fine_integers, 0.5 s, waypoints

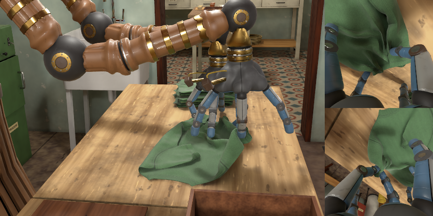R 759 -252 97, 5 -1 -100, 8 100 -1, 0, tips 0 -11 179, 116 0 177, 1 9 179, -116 0 177. L 721 -1 19, -2 -5 -100, -98 21 1, 91, tips 0 56 177, 136 0 165, 0 -55 179, -130 0 170. Camera 611 -1205 500, -5 94 -34, 100 4 -3
75886,-25238,9729,1279,30873,-131,32,0,-1083,17939,11581,2,17656,62,908,17925,-11571,-4,17691,72089,-138,1920,19426,-24122,402,9105,0,5568,17657,13570,-1,16530,39,-5497,17854,-13013,17,17022

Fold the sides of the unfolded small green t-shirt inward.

75874,-25221,9745,1121,30918,-123,0,0,1666,16056,11667,2,17640,10,-2863,14942,-11588,-4,17685,71920,-71,1530,19215,-24147,366,7402,0,4268,17697,12026,-1,17399,43,-5104,17764,-12309,18,17433
